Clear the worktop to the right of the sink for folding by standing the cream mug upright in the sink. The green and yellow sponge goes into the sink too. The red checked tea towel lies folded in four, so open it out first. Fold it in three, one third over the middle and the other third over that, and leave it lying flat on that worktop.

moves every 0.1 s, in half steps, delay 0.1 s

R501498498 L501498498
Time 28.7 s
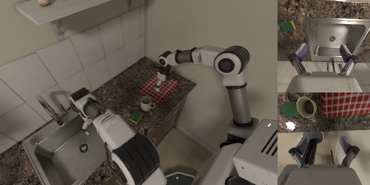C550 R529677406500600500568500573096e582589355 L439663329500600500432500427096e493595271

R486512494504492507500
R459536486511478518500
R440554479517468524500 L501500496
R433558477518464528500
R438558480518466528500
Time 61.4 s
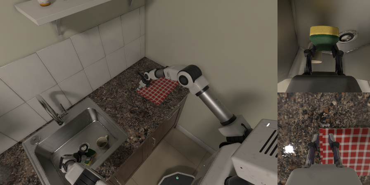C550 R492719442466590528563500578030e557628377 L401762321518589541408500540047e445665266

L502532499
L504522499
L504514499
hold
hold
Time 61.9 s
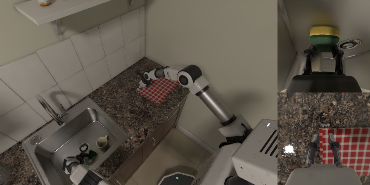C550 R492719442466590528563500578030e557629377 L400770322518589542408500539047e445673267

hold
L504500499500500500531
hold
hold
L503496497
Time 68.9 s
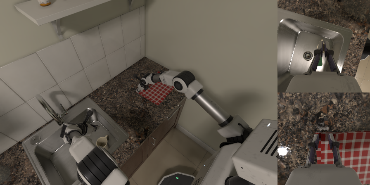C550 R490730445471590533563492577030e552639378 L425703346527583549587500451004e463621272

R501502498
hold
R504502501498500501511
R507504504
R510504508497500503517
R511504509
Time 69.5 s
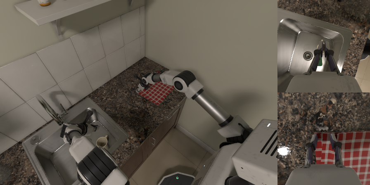C550 R490730446470590533563493577041e553639379 L425703346527583549587500451004e463621272

R511504511497500503512
R511506509
R509506510498500501512
R509506510
R508506512500500500512
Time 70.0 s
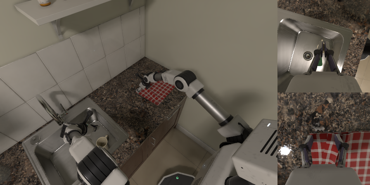C550 R492731449468590530563496577072e555641381 L425703346527583549587500451004e463621272

R510508512
R507506509501500502500
hold
R502502499500500500500
hold
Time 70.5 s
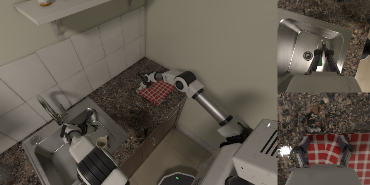C550 R493732451467590530563498577084e556643383 L425703346527583549587500451004e463621272

hold
R494502487
R484502473502498499500
R470502450502496499500
R456502431500496500500
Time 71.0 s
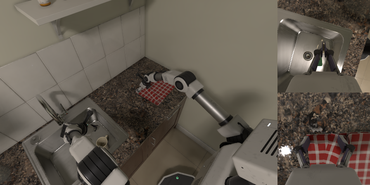C550 R492732450467590530563497578084e555643382 L425703346527583549587500451004e463621272

R443502414500494500500
R437502406500494500500
R433502400500494500500
R432502398498494501500
R432502398498492501500
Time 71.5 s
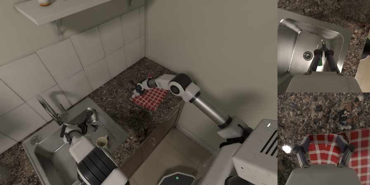C550 R478732430466590529560497580084e545638370 L425703346527583549587500451004e463621272

R433502400498492501500
R432502398498494501500
R435502400498494501500
R438502405498494501500
R445502415498494501500
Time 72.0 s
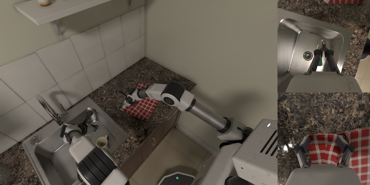C550 R461732405465590527555497583084e534637354 L425703346527583549587500451004e463621272

R457502435498494501500
R471500454
R484490473
R497478488499500502503
R501462496501500502503 L504498499
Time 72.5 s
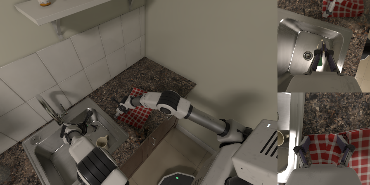C550 R451732391465590525552497585083e528639344 L425703346527583549587500451004e463621272

R504448499
R510444506498504501497
R518450514496508499485
R533464528495518497500
R544476538495528495485
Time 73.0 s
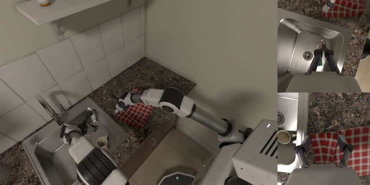C550 R452721392465590525555498584075e530631343 L425703346527583549587500451004e463621272

R549484542493532496500
R544486538493528496500
R532490526495518497500
R518494514498510499500
R510498506499506498500
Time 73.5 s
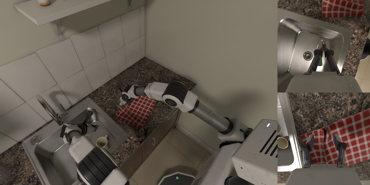C550 R462717401473593527572500570060e534627347 L425703346527583549587500451004e463621272

hold
hold
hold
R499516502
R494534508
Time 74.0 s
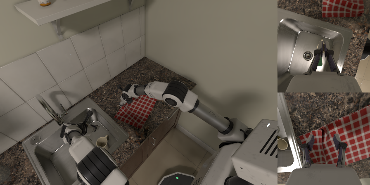C550 R463717402475593527574500568060e535628348 L425703346527583549587500451004e463621272

R494540508
R497536505501500502496
R502532501
R504528499500500500474
hold
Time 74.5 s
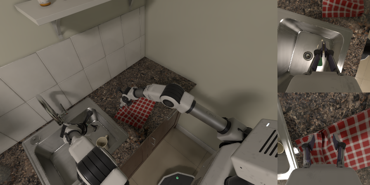C550 R461726404475593527574500568056e533635351 L425703346527583549587500451004e463621272

R503500497500500500460
R503492497501500502470
R503492497
hold
R504494499
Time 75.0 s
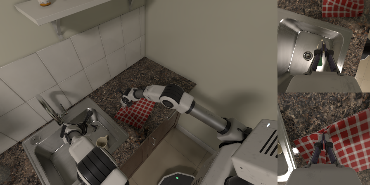C550 R461727403474593527574500568002e533635351 L425703346527583549587500451004e463621272

R508482500
R514468498
R518460497
R516462498
R510474499
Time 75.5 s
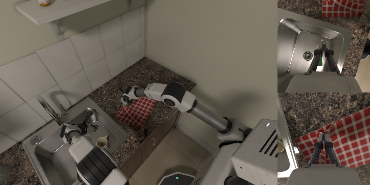C550 R463722403474593528574500568002e534630350 L425703346527583549587500451004e463621272

R506486498
R504494499
hold
hold
hold
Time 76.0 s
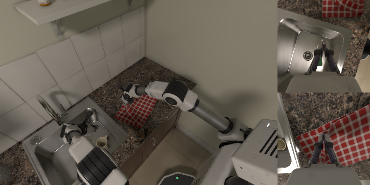C550 R464718403475593527574500568002e535628349 L425703346527583549587500451004e463621272

hold
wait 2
R523464516502502501500
R545432533505506503500
R557412542505508503500
R559412542503508503500 L507498502
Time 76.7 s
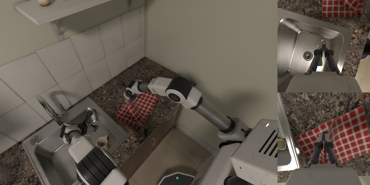C550 R471708408474591531576500565002e541619350 L425703346527583549587500451004e463621272

R557412542503508503500 L520508526
R555414543505508503500 L533520551
R556416545505510503500 L543524567
R558418546505510503500 L543524567
R562422543505508503500 L545522566
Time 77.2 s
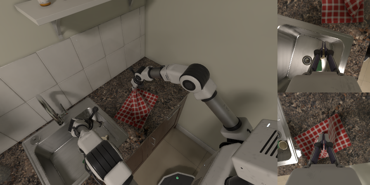C550 R484686420473589536580501560002e554605352 L432707358527583549587500451004e468626281

R568430541505508503500 L545524564
R576440541504504501500 L544528561
R583452544504500501500 L541530557
R589460544 L539536549
R593466543502498501500 L536536542
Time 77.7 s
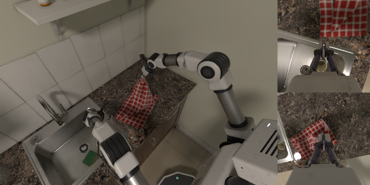C550 R501673430471587539581500558002e568597356 L441714372527583548587500451004e473634290

R589472538 L534536532
R579476532502498499500 L530532527
R556482522 L521522515
R532488512502500499500 L510512508
R513494503 L504506499
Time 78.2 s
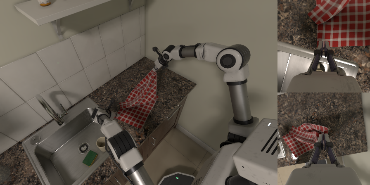C550 R520667439469587540580501560002e588592363 L449722380527583549587500451004e477643296

hold
hold
hold
hold
hold
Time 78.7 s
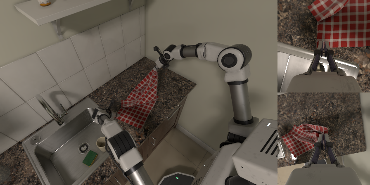C550 R521667439470586540580500560002e589592363 L449723380527583549587500451004e477643296

hold
R499496496
hold
hold
R501498496
L501498496
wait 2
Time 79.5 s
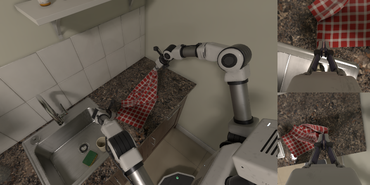C550 R520667439470587540580500560002e589592363 L448723380527583549587500451004e477643296

L499512502
L498528507
R499498496 L498532507
L499526504
L500516500
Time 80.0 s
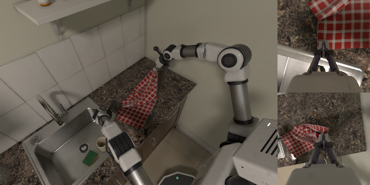C550 R520667439470587540580500560002e589592363 L448728382527583549587500451004e476648297

L501510496
L503504495
hold
hold
hold
R520530499499502498500 L501502496
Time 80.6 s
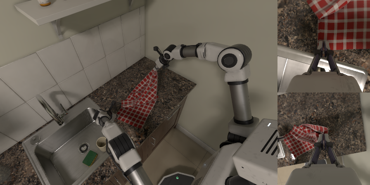C550 R520667439470586540580500560002e589592363 L448730382527583549587500451004e475651297

R539564500
R551582503498502499500
R551584503497504497500 L503504497
R547582504497504497500
R541580507499504498500
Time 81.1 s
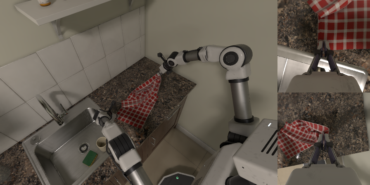C550 R529682440471587539581500559002e594596370 L448730382527583549587501451004e475651297

R531578523500506500500 L501504496
R521576538502506501500
R512576551504506501500
R505574557507506502500
R502570560507506502500
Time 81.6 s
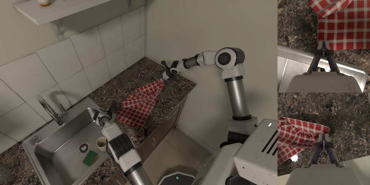C550 R536703447473587540583500555002e596607381 L448730382527583549587501451004e475651297

R499566563505504503500
R496554561
R492540560504502501500
R490530561
R489526559
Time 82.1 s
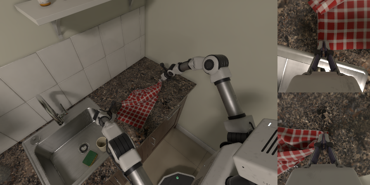C550 R536720465473586543585500553002e587625391 L448730382527583549587501451004e475651297

R495518551
R504508538
R511500526
R516496520
R518496520500500500500
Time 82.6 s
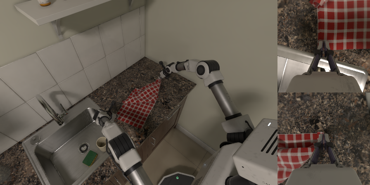C550 R536724475473586544585500553002e585633394 L448730382527583549587500451004e475651297

R519498517
R513498511
hold
hold
hold
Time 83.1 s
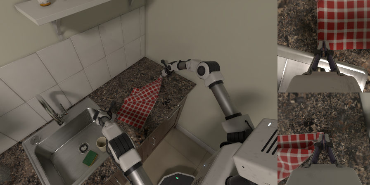C550 R540724480473586544585500553002e587636396 L448730382527583549587500451004e475651297

hold
R510496508
R520496519
R527498524
R525498522
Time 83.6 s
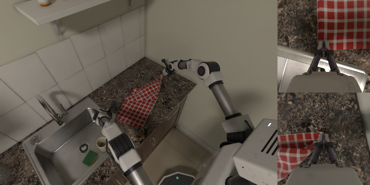C550 R542723482473586543585500553002e588637396 L448730382527583549587500451004e475651297

R522496519
R519498517
R519498516
R516498514
R513496511
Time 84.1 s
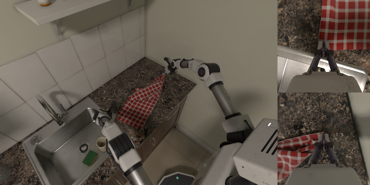C550 R547724488473586543585500553002e590641398 L448730382527583549587500451004e475651297

R513496509
hold
R504498501
hold
hold
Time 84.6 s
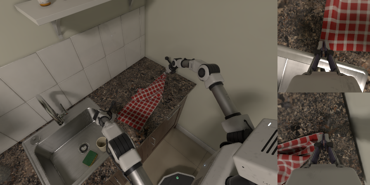C550 R549724490473586543585500553002e591643399 L448730382527583549587500451004e475651297

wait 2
R505496503
R510496508
R513496511
R513498511
R513498511
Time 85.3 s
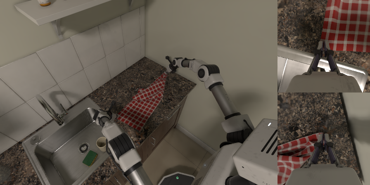C550 R551724492472586543585501553002e592645400 L448730382527583549587500451004e475651297

R513498511
R510496506
R504496499
R501496496
hold
hold
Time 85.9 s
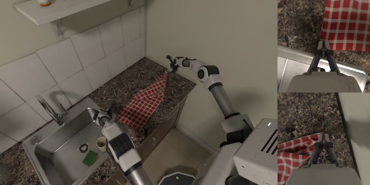C550 R553723494473586544585500553002e592647400 L448730382527583549587500451004e475651297

hold
R501500496 L511502487500502500500
R501502496 L522502475500504500500
R501504496 L534502464500508500500
R501504496 L542502455498510501500
R500504494 L544502450498510501500
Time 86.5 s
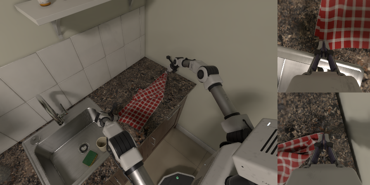C550 R553725494473586544585500553002e592647400 L452730378529583549586501448003e477645297

R500504494 L546502450498512499500
R501504496 L545502452499512498500
R501504496 L540502458499510498500
R499502496 L532502464498508501500
R499502496500500500522 L524500473498506501500
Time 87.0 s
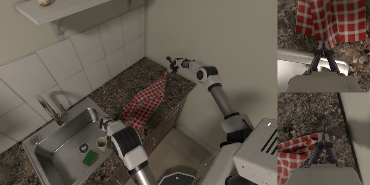C550 R553726494473586544585500553002e592649400 L462730367532583546581501442003e482634296

R499500504 L512488482
R499498511500500500537 L502472491499500498508
R498496509 L492454502501496498500
R501494502502500501504 L487446512503490497517
R504484499 L482448524505482496500
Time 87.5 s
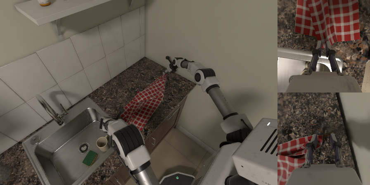C550 R552727496473586543585500553041e590653401 L463724366533583546581500442015e484628294

R505474496 L479456537507474496513
R503468495 L480476555507462496500
R499468490499500498495 L482494571508456498513
R495462481 L487504572508454498500
R491456469500500500488 L487504564510458497500
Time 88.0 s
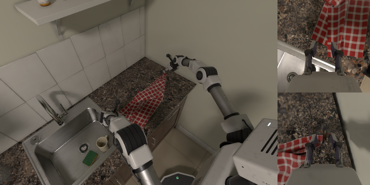C550 R552721496473586544585500553038e591649400 L458718379520579558595500467046e486628295

R489452461 L491502542508470500500
R489456461 L494502522504482501500
R493470473 L498498509502492501500
R495482483
L501500498
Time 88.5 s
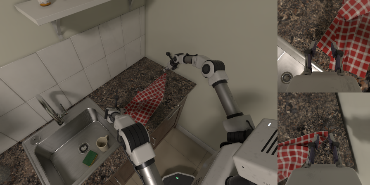C550 R550712489473585544585500553030e594636397 L456718388509577563599500486046e489632299

hold
hold
hold
hold
hold
L505522503504506499500
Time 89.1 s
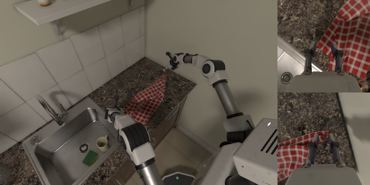C550 R550712489473586544585500553030e594635397 L456719388509577564599500486046e489632299

L507544509508510498500
L506554507506508498500
L502544501
L503532497
L503520495
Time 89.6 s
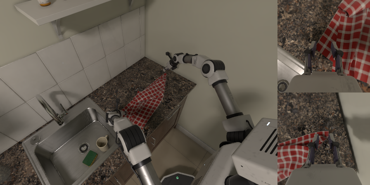C550 R549712489473586544585500553030e594635397 L457730390513575565598500481046e486642301

L503508495
hold
hold
hold
L503502495500500500490
L507502494500500500490
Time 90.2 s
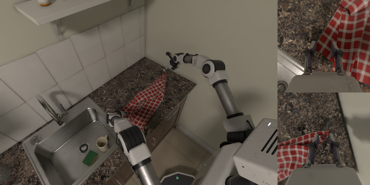C550 R550712489473586544585500553030e594635397 L457730390512574566598500481046e486642301

L509502493500500500490
L510504493500500500490
L510504493499502498490
L511504495499502498490
L511504495499500498490
